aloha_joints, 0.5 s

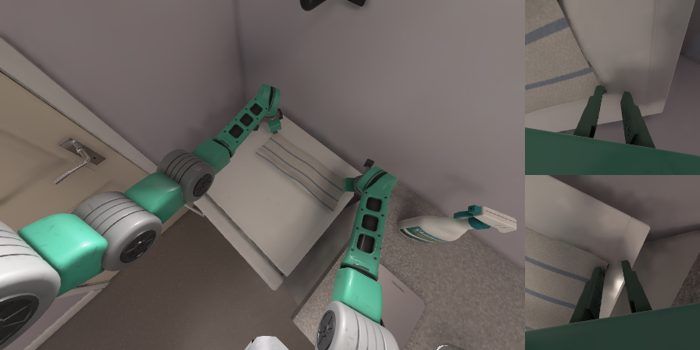R joints -16 34 28 18 160 71 138, 671 -47 861, 32 9 -94, 60 -79 14, 30. L joints 12 34 20 29 158 83 117, 661 371 859, 25 3 -97, 44 89 14, 30. Torso joints 386. Base. Head 44 67. Camera 241 40 1584, 28 27 -92, 69 -72 0
[0.211, 0.599, 0.354, 0.511, 2.755, 1.440, 2.036, 0.29, -0.277, 0.598, 0.490, 0.306, 2.795, 1.234, 2.404, 0.29, 0.386, 0.000, 0.000, 0.000, 0.767, 1.178]

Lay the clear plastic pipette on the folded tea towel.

[0.228, 0.429, 0.534, 0.647, 2.683, 1.629, 1.950, 0.29, -0.270, 0.371, 0.752, 0.419, 2.733, 1.420, 2.330, 0.29, 0.386, 0.000, 0.000, 0.000, 0.767, 1.178]
